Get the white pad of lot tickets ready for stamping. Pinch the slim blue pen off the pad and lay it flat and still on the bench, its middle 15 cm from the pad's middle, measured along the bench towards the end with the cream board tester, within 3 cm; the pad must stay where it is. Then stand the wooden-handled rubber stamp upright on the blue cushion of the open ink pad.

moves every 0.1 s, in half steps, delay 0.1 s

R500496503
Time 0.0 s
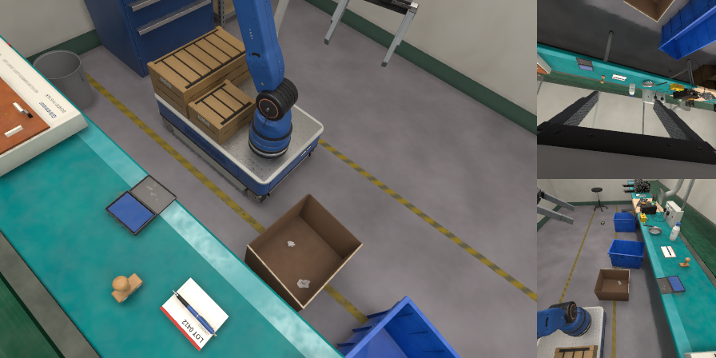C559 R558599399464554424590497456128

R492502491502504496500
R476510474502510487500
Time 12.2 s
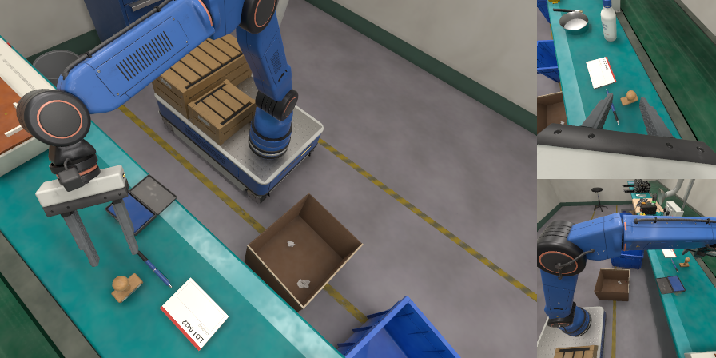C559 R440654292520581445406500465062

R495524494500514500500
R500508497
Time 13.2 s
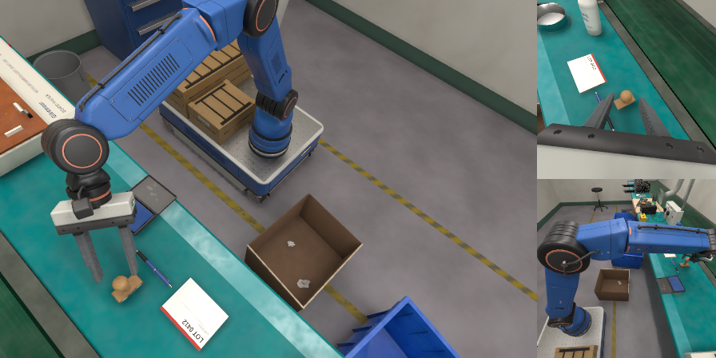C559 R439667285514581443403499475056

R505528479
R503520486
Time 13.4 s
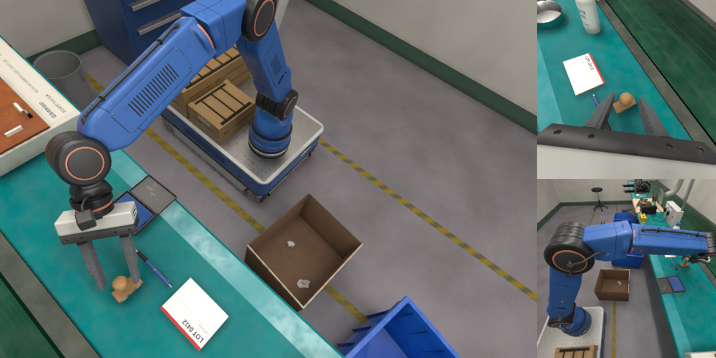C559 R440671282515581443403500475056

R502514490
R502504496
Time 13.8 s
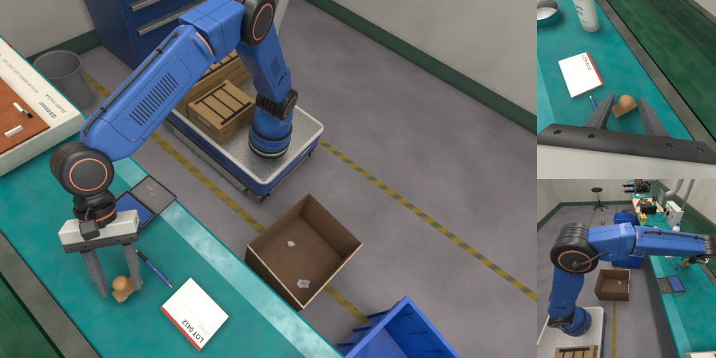C559 R441674280515581443403500475056

R500494503500500500467
hold
hold
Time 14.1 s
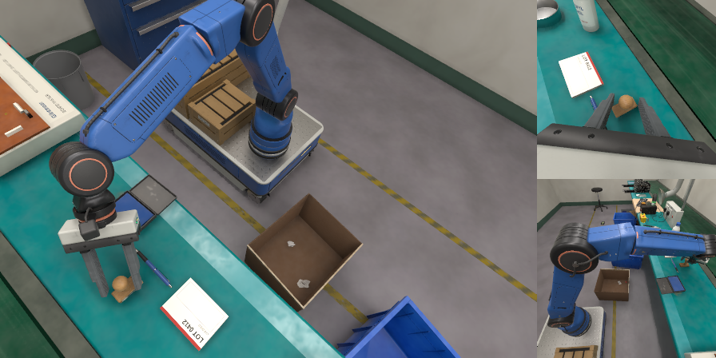C559 R441674280515581443403500475059

hold
hold
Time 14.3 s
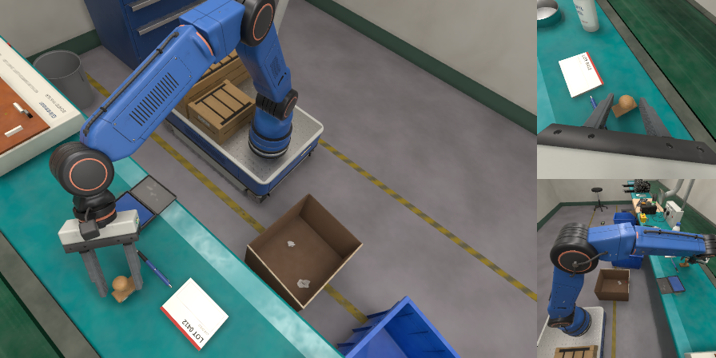C559 R441674280515581443403500475059

hold
hold
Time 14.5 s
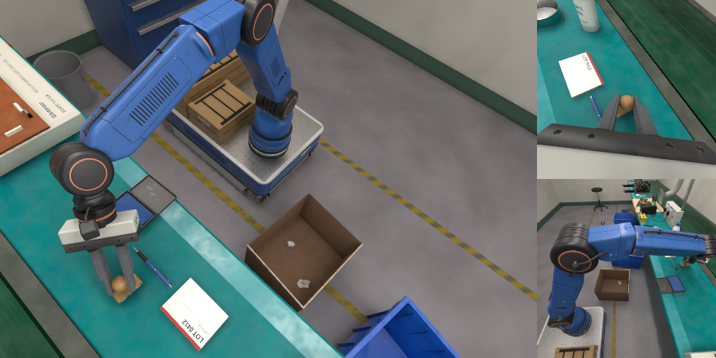C559 R441674280515581443403500475030

hold
hold
R499496501500500500490
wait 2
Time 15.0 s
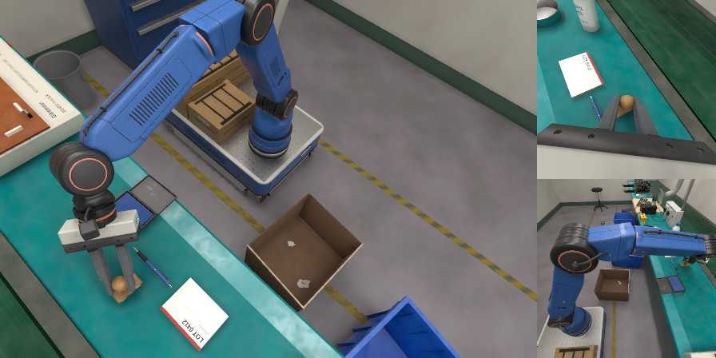C559 R441674280515581443403500475030

hold
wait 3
R500476503499506501500
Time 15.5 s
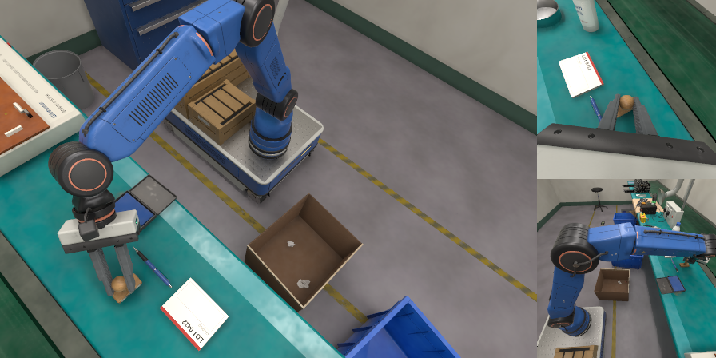C559 R441674280515581443403500475030

R497456503499514501500
R495444507500524500500
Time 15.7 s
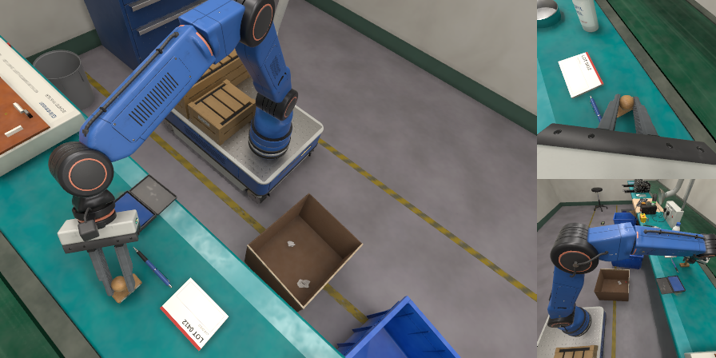C559 R440673280514581443403500476030

R494450511500532500500
R492458521500538500500
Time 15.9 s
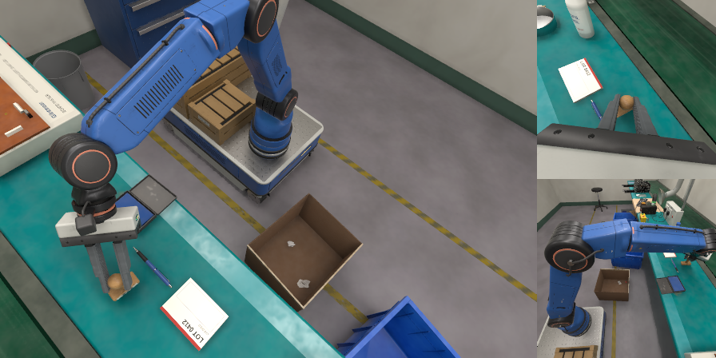C559 R440668280509581442401500484030

R490464534500538500500
R487474542500538500500
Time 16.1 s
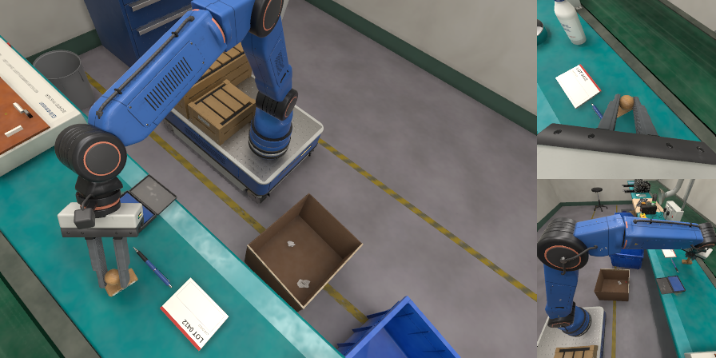C559 R439664282501581441400500497030

R485482546500538500500
R488488549500538500500
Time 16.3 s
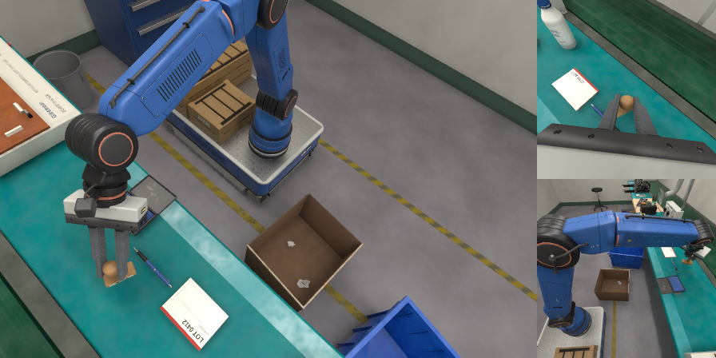C559 R438661286493580441401500511030

R487492550501536501500
R487494550501536501500
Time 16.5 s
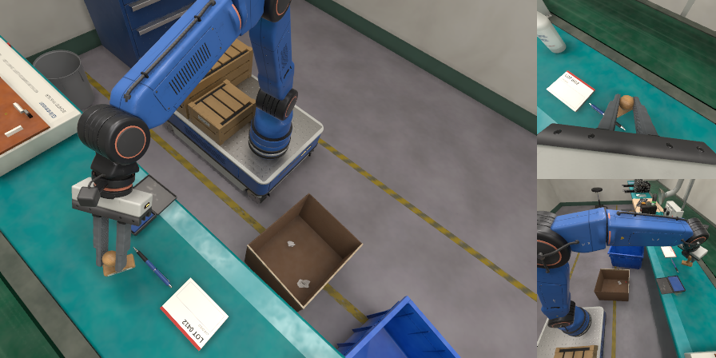C559 R436660291486580442403500525030

R487496550501538501500
R488496552500538500500
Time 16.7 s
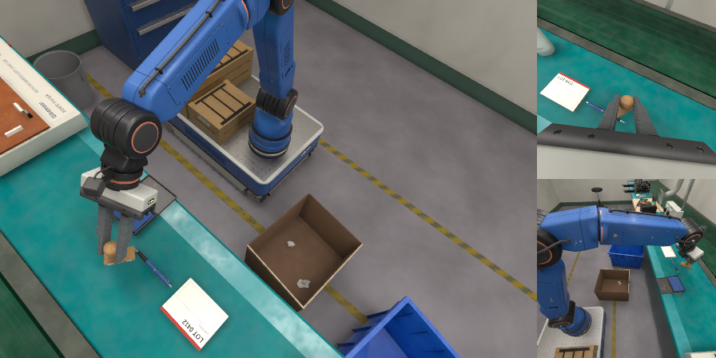C559 R435660296478580445407500537030

R488494552500538500500
R488496552500538500500
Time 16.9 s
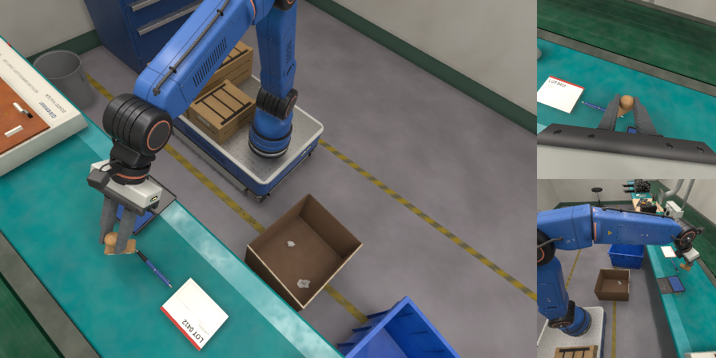C559 R434660301470580448413500549030

R488496552503538500500
R488496555503538500500
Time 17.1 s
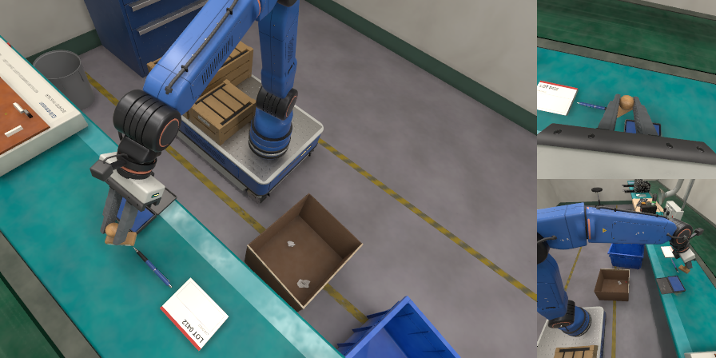C559 R433660306464580452421500561030

R488498555500538500500
R489498553500538500500
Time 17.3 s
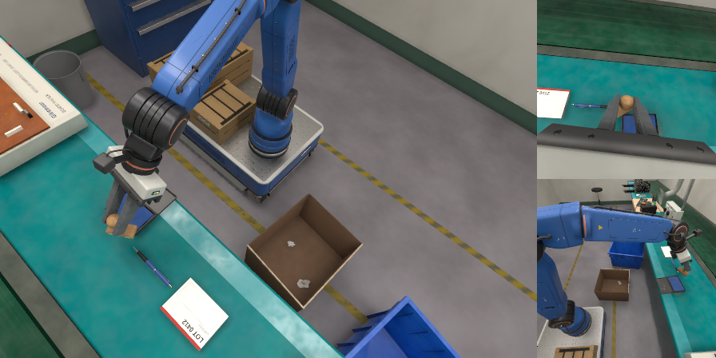C559 R431660312458581459430500571030

R489500553500538500500
R491508552503538500500
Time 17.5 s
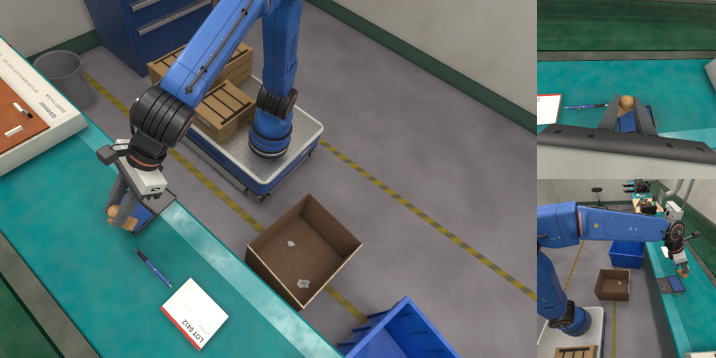C559 R430660317452580464440500580030

R491508549501536499500
R493512539501530499500
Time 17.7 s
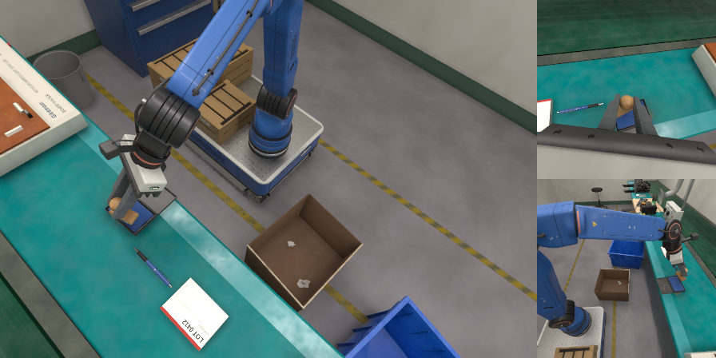C559 R429661322448580471451500587030

R495514527500524500500
R498510513501514501500
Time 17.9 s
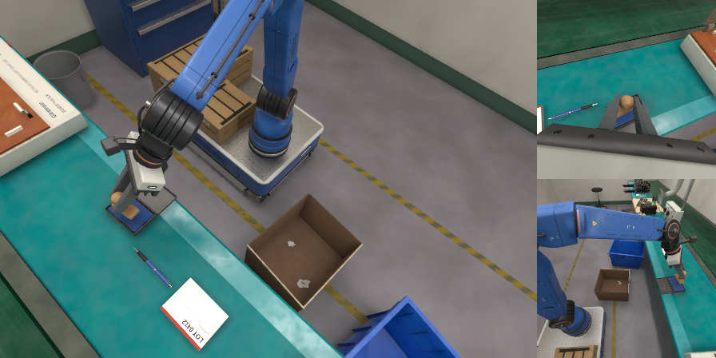C559 R429663327445581477462500592030

R500502506
hold
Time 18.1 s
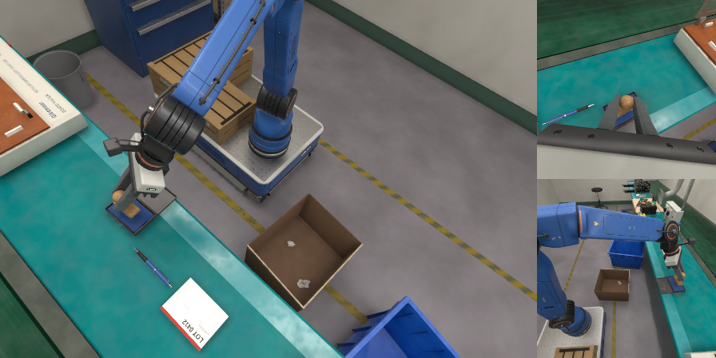C559 R428664328444580481467500594030

hold
R500506503
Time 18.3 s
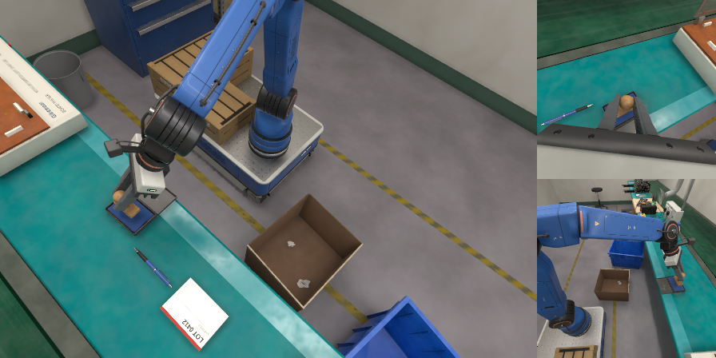C559 R428665328443580481467499595030

R500518506
R500522506
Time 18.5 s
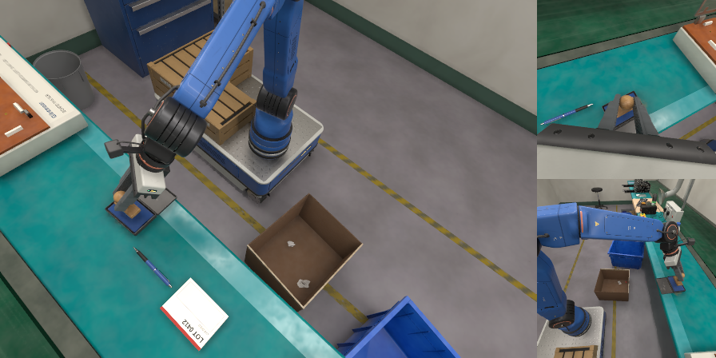C559 R428666328444580481467499595030

R500518506
R500514503
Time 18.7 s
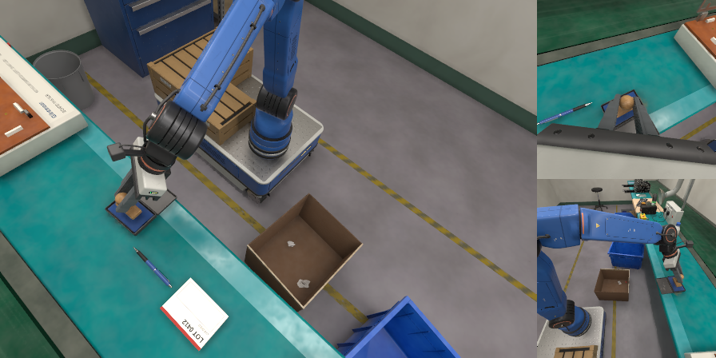C559 R428669328443580481467499594030

R500508503
R500502503
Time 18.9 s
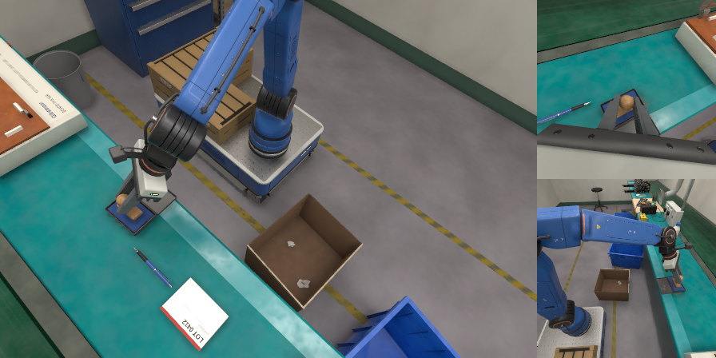C559 R428670328443580481467499594030

hold
R500502503501500499500
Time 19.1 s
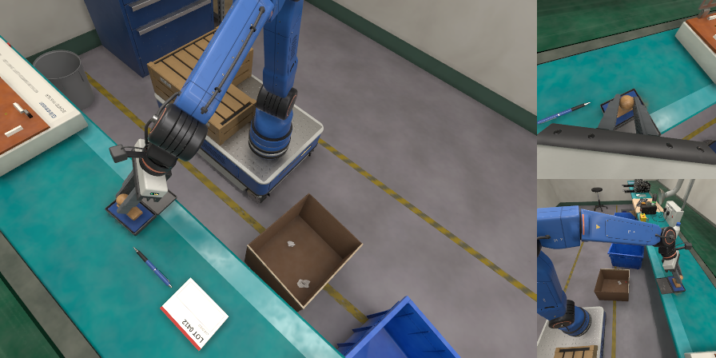C559 R428670329443580481467500595030

hold
R500496503500500500500
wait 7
R500496503500500500525
hold
hold
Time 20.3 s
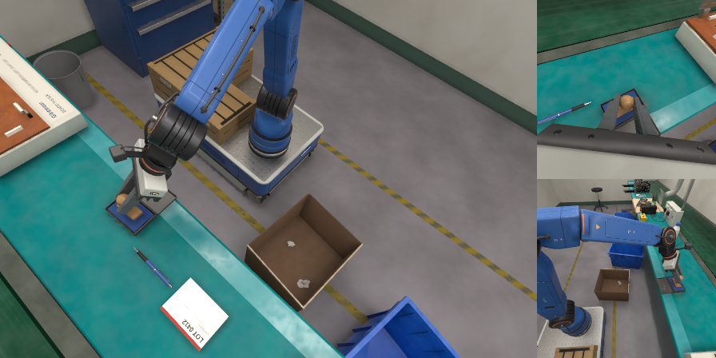C559 R428670329444580481467500595030

hold
R500496503500500500537
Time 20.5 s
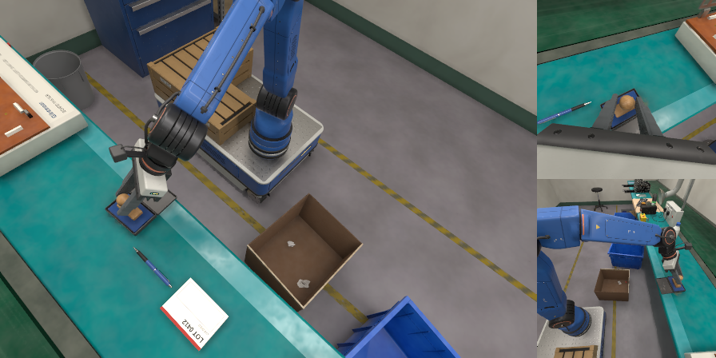C559 R428670329444580481467500595054

R507486505
R518470508501500499540
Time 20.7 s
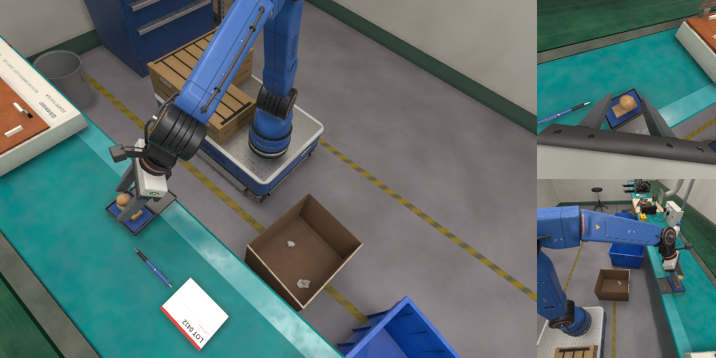C559 R428670329444580481467500595084

R531446513500500500537
R539428516
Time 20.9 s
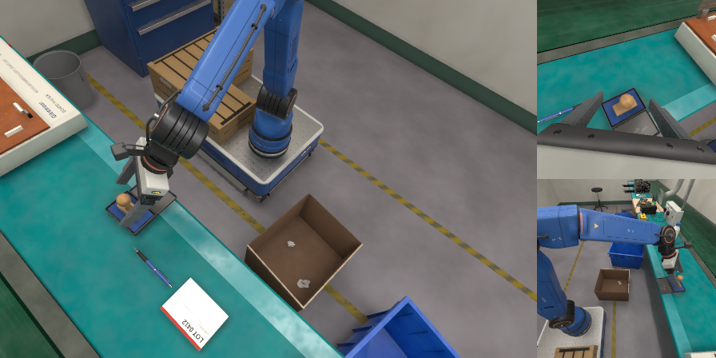C559 R430668329444580481467499595121

R545416519
R545414519
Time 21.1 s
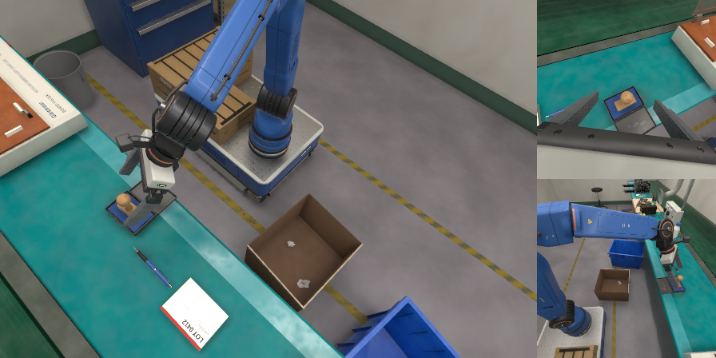C559 R434661331443580481467500595128

R540422517
R533438515
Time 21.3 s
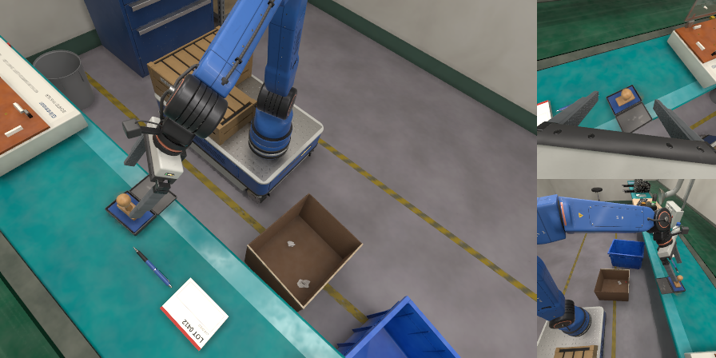C559 R439652332443580481467500595128

R522460509
R510480505
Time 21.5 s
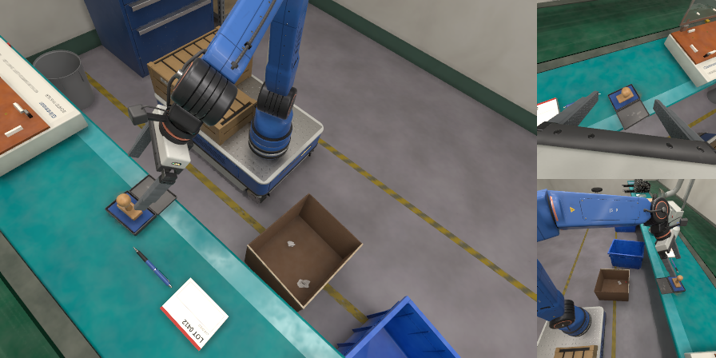C559 R443646334443580481467500595128

hold
hold
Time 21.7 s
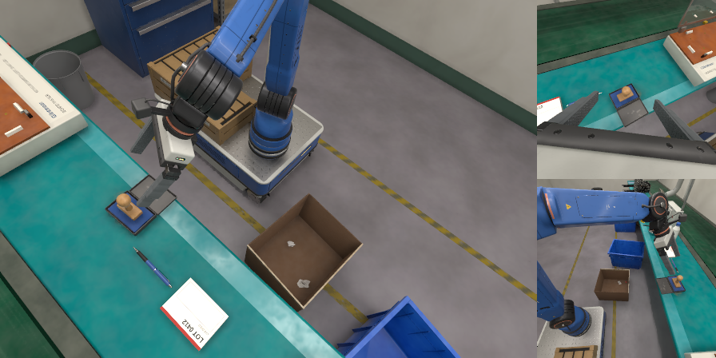C559 R444644334443580481467500595128

hold
hold
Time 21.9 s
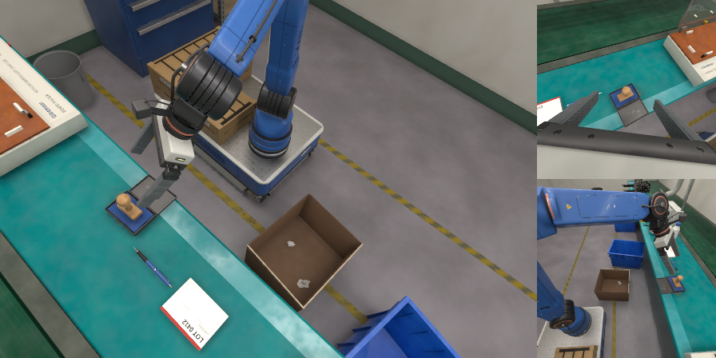C559 R444644334444580481467500595128

hold
hold
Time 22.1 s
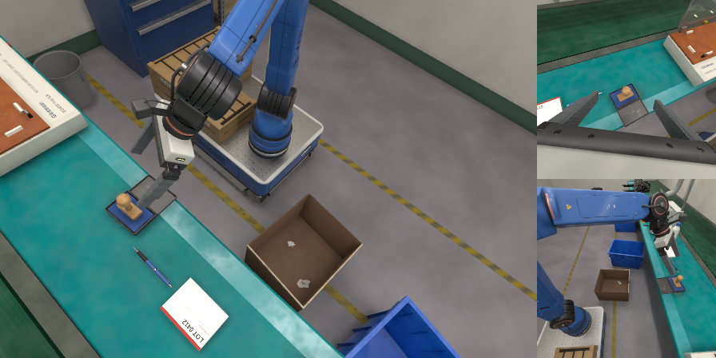C559 R444644334444580481467500595128

hold
hold
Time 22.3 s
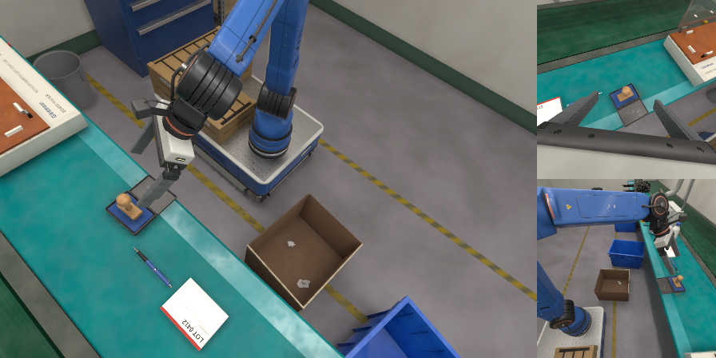C559 R444644334444580481467500595128

hold
hold
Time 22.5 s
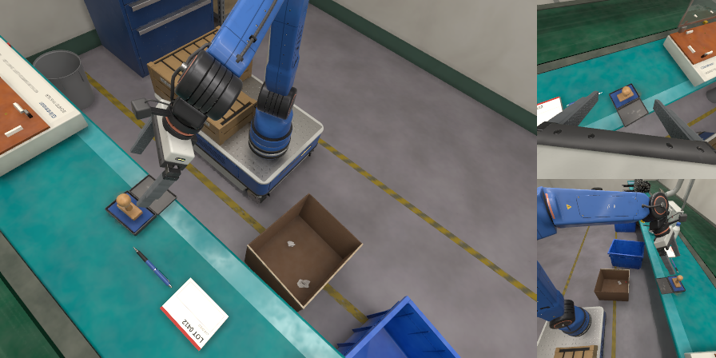C559 R444644334444580481467500595128

done
